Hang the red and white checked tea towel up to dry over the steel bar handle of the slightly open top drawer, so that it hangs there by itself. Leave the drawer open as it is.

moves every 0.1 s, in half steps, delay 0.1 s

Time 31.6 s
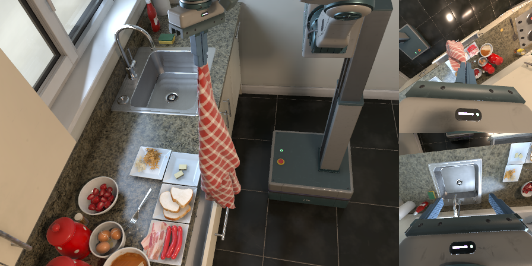C553 R432666558500600500480500402110e516644575 L482622386492597477426479436001e568608414

hold
hold
hold
hold
hold
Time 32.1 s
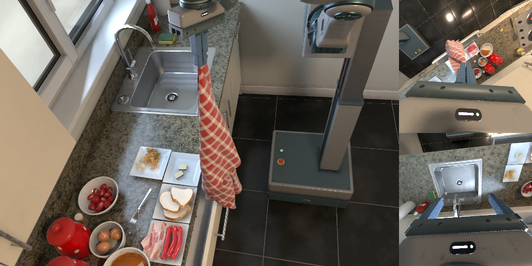C553 R432666558500600500480500402110e516644575 L482622386492597477426479436001e568608414

hold
hold
hold
hold
hold
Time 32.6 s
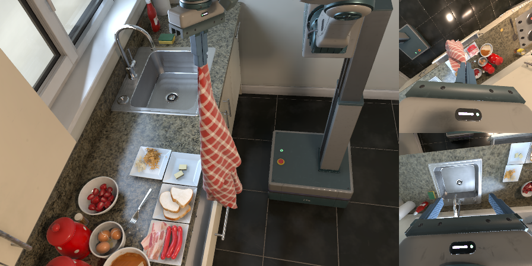C553 R432666558500600500480500402110e516644575 L482622386492597477426479436001e568608414

hold
hold
hold
hold
hold
